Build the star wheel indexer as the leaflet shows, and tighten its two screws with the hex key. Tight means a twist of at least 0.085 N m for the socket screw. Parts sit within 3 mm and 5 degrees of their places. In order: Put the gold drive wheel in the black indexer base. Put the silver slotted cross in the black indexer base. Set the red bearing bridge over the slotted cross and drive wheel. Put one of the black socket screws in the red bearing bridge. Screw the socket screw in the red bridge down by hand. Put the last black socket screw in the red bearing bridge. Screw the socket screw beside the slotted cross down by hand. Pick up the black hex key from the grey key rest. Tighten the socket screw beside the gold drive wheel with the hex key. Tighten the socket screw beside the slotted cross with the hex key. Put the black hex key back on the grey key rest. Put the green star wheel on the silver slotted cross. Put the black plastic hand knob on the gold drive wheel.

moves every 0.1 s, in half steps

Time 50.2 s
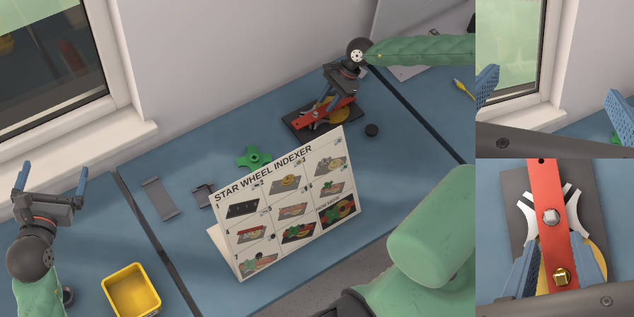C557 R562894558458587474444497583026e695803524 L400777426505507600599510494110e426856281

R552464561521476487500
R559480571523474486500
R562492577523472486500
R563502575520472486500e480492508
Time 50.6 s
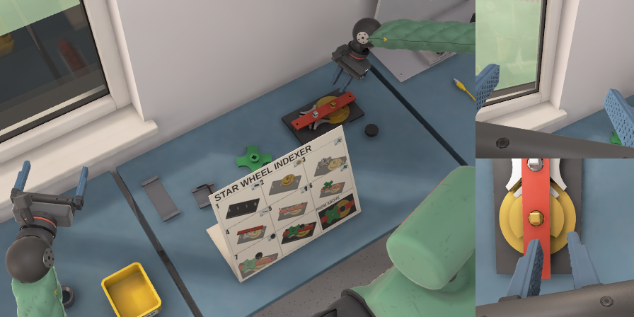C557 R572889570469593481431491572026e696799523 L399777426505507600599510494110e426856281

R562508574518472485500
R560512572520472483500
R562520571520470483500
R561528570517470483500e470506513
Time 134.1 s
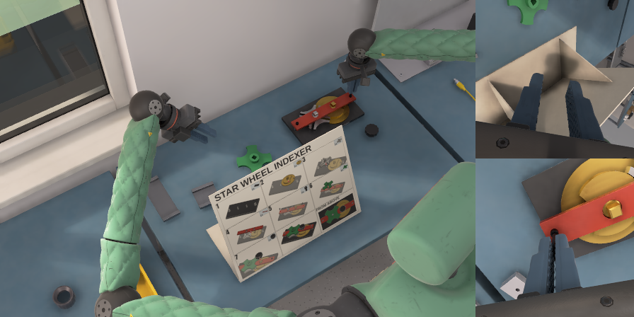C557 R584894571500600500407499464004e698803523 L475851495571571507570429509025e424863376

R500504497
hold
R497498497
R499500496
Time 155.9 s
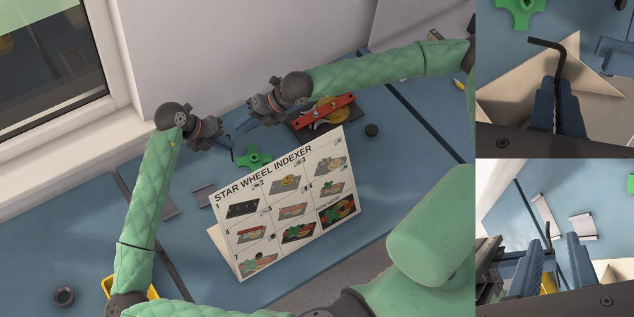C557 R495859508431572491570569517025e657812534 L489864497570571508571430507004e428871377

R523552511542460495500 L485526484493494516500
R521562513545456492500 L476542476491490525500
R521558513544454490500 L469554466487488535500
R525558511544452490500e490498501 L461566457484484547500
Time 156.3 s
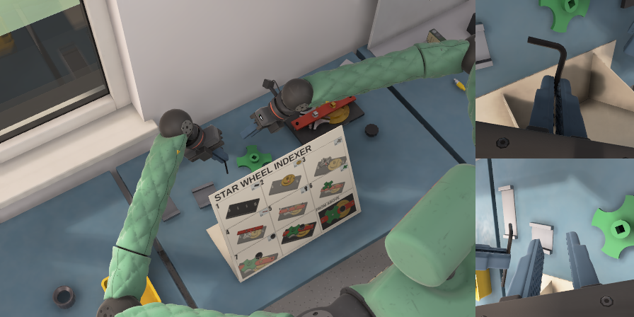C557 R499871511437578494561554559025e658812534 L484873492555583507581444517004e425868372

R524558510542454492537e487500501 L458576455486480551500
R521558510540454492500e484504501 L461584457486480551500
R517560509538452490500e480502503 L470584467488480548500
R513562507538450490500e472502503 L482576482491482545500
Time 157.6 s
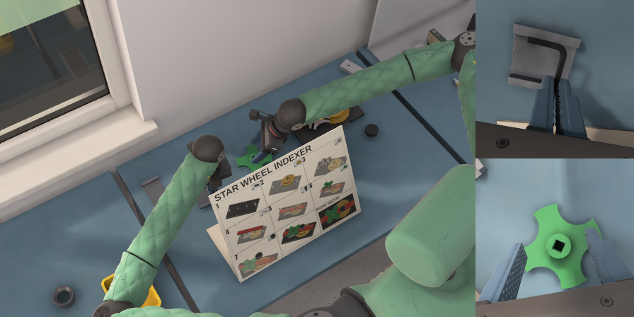C557 R505899515451587500500500600062e651811534 L475902482501600500591499542004e422865368

L501502499499500501500
L500512500499498501500
L500518500
L501522499
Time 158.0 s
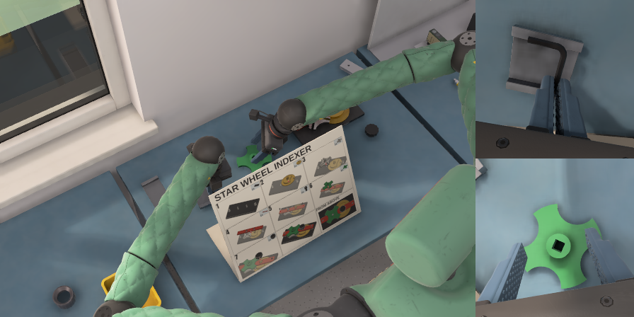C557 R505899515451587500500500600062e651811534 L474906483500600500590500543004e423866369

L501520499
L501514499
L501506499500500500517
hold
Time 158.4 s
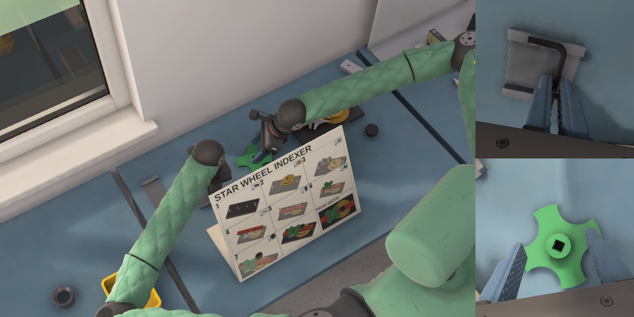C557 R505899515451587500500500600062e651811534 L474908483500600500590500543019e423867368

hold
hold
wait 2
L501472499
L500446494500498500500
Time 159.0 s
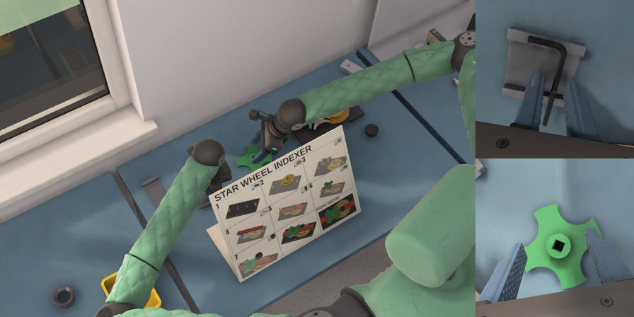C557 R505899515451587500500500600062e651811534 L474908483500600500590500543021e423867368

L489426480501494501500
L476418465499490501500e472450486
L462424445500488500500e459432462
L452438429500488500500e462444436
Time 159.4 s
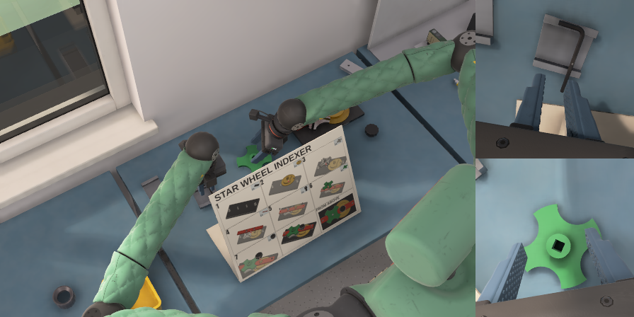C557 R505899515451587500500500600062e651811534 L469891476500600500587500549021e417856363

L445452419500488500500
L440456416500488500500
L441466415499488499500
L441468415499488499500
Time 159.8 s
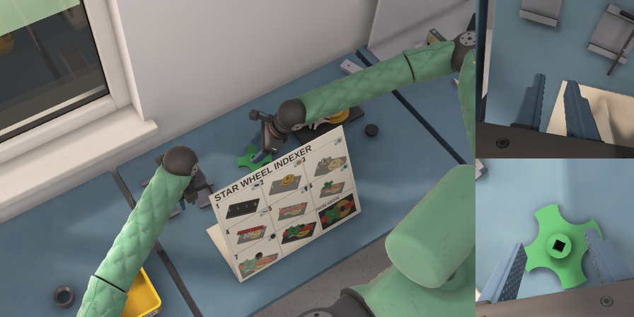C557 R505899515451587500500500600062e651811534 L457882458500600500583500556021e411848342

L441470415500488500500
L444470418499488501500
L444472418499488501500
L449476426500490500500
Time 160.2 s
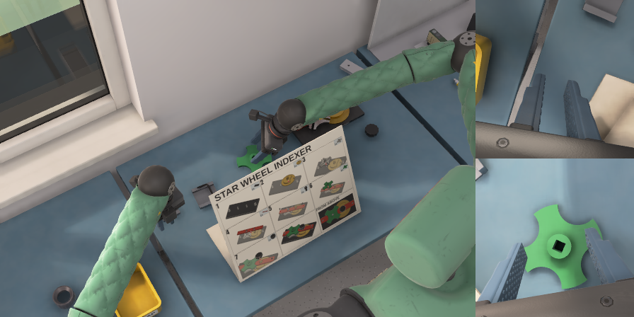C557 R505899515451587500500500600062e651811534 L445877442500600500578500563021e408838320

L461480443499492499500
L473482462500494500500
L489490480
hold
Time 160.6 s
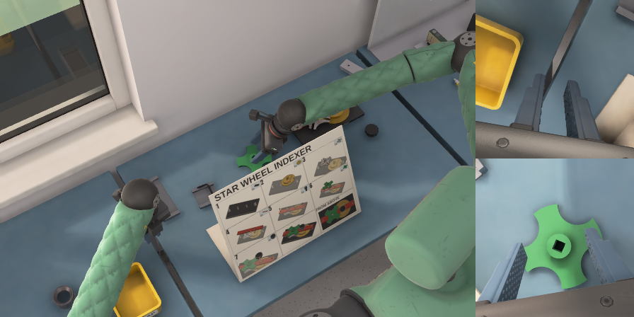C557 R505899515451587500500500600062e651811534 L437874431500600500574500567021e409832308

hold
hold
hold
hold
hold
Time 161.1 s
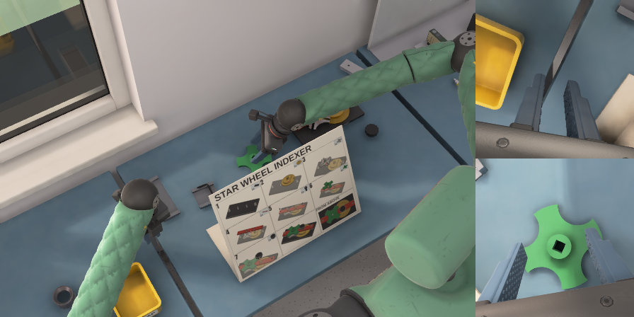C557 R505899515451587500500500600062e651811534 L437874431500600500574500567021e409832308

hold
R500508500501500499482
R499520501
R499530499
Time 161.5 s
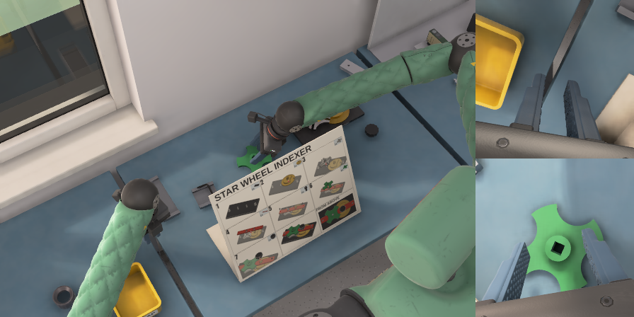C557 R504901515452587500500500600056e649812534 L437874431500600500574500567021e409832308

R501530499
R501526499 L504496499
R503518500
hold
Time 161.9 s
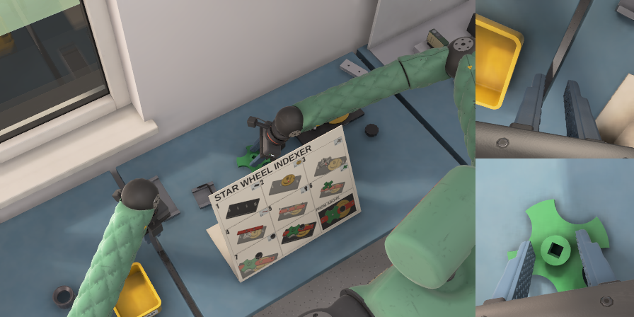C557 R504907515452588500500500600044e649816534 L437874431500600500574500567021e409832308

R501500499
R501498499500500500460
R503498497500500500460
R504498499500500500460
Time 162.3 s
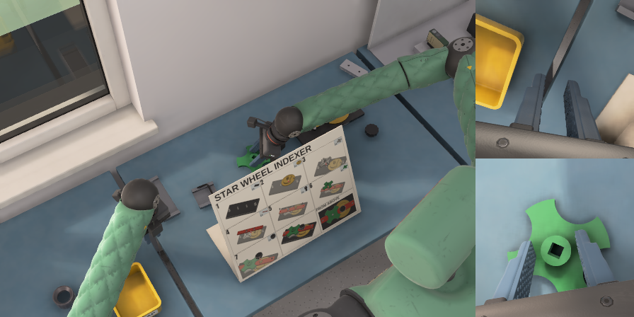C557 R504908515452588500500500600043e648816534 L437874431500600500574500567021e409832308

R503496500500500500460
R503496500500500500490
R501496499500500500490
R503498497501500501490
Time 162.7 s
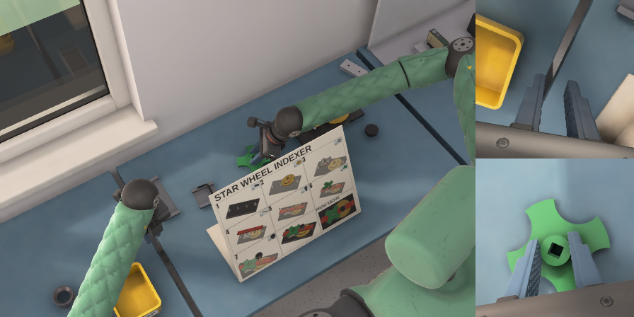C557 R504908515452588500500500600029e648816534 L437874431500600500574500567021e409832308

Re490496501
hold
R503498500500500500500
hold
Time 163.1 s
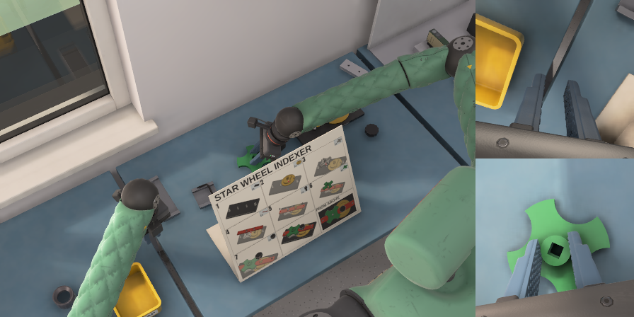C557 R504908515451587500500500600029e648815534 L437874431500600500574500567021e409832308

hold
hold
R503482500
R506466503500502500500
R523450514500508500500
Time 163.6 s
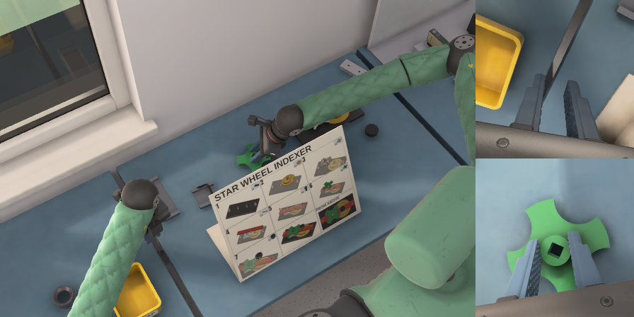C557 R504904515452587501501500600029e649814534 L437874431500600500574500567021e409832308

R542442528500512500500
R562442543500514500500
R572448553500516500500e565474492
R576458554500516500500e567476490
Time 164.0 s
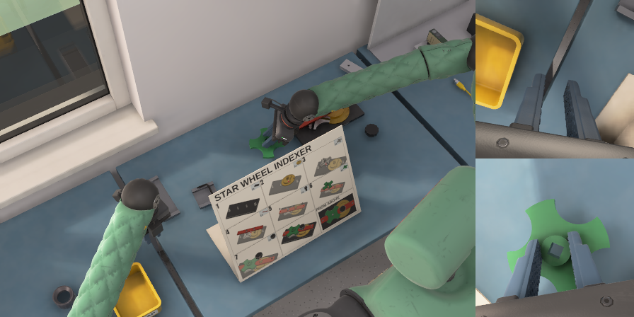C557 R516893524452587506511500599029e663808533 L437874431500600500574500567021e409831308

R579462560500518500500e571480486 Le499506513
R582474560500518500500e572490485
R582472563500516500500
R585488560500516500500
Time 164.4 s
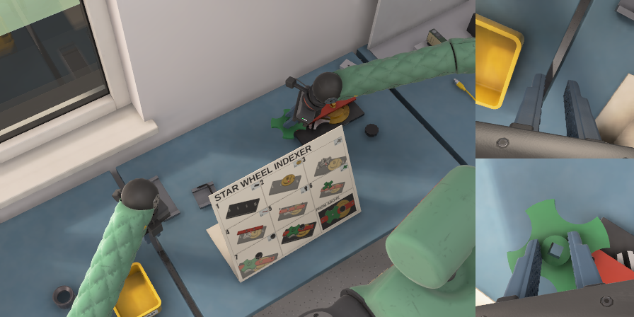C557 R533887537453587512524500597029e681804529 L437874431500600500574500567021e409831308

R583494561500518500500e562504480
R582504560500516500500e554502480
R569514550500514500500e543506483
R551520537501512499500e524510490
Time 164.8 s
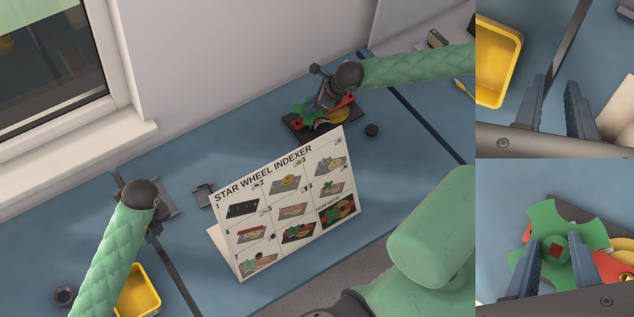C557 R549888550454587517535500594029e695804524 L437874431500600500574500567021e409831308

R534522523501508499500
R516512510500504500500
hold
hold
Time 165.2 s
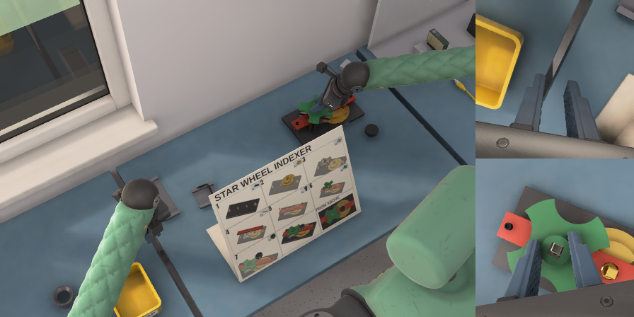C557 R553891553455587519539500592029e698806523 L437874431500600500574500567021e409831308

hold
hold
hold
R501496499
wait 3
R500508497
R499518496501500501500
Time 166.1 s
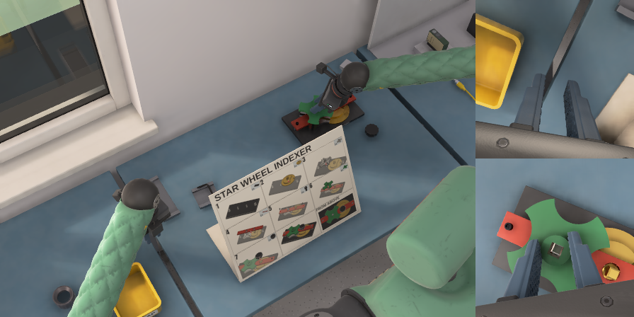C557 R553893553455587519539500592029e697806523 L437874431500600500574500567021e409831308

R500518497
R501510499
R501508499
R501510499
